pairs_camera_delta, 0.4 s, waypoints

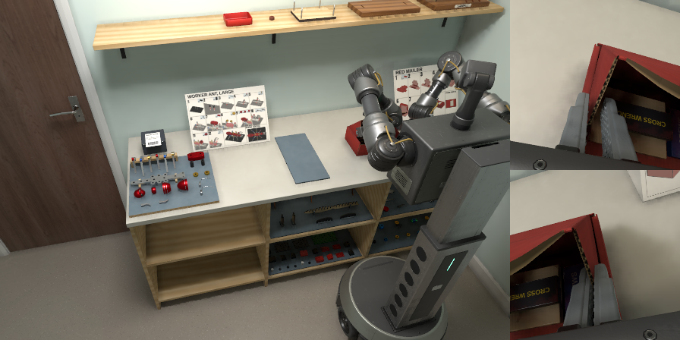R 752 -225 1934, -17 -1 99, 98 -12 16, 2. L 536 -192 1893, -17 -1 98, 97 -18 17, 14. Base. Camera 2037, 0 -75 -66

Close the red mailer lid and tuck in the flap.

R: position x=+0 y=+0 z=+0 rotation rx=+0.1 ry=+0.0 rz=+0.1 grip=-2 | L: position x=+0 y=-1 z=-38 rotation rx=-1.7 ry=+2.6 rz=-2.8 grip=+5 | base forward=+0 left=+0 turn_left=+0.0
